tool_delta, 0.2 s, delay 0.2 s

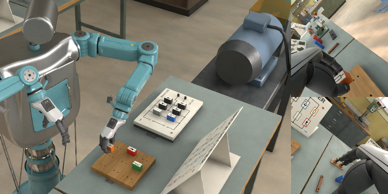R -269 993 1095, 0 100 0, 75 0 -66, 96, tips 15 -12 123, 21 106 124, 4 106 125. L -95 1189 1237, 0 100 0, 52 0 85, 16, tips 15 -32 124, 22 -62 125, 4 -63 125. Base. Camera 1297, 3 60 80, 100 -5 0

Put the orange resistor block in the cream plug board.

R501500500 L473597495500500500486t501486496i499510497m500505498 B500500500
